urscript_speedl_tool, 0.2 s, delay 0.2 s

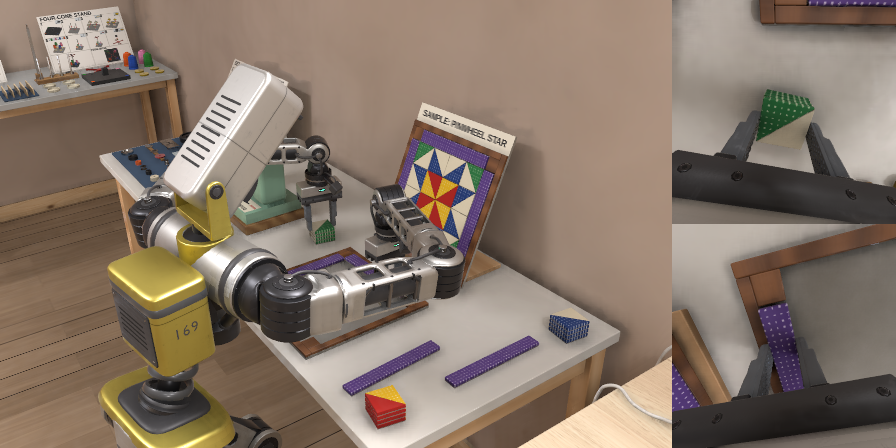R 93 847 1333, 2 100 -2, -84 0 -54, 29. L -75 831 1612, 0 100 0, -94 0 -34, 55. Base. Camera 1658, -2 46 89, 100 4 0

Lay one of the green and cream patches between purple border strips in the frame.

speedl(in_tool([0.001, -0.005, 0.010, -0.01, -0.06, 0.00]), a=5) # right
rq_move(201) # right
speedl(in_tool([0.001, -0.001, 0.002, 0.00, 0.00, 0.00]), a=5) # left
rq_move(144) # left
set_base([0.000, 0.000, 0.00])
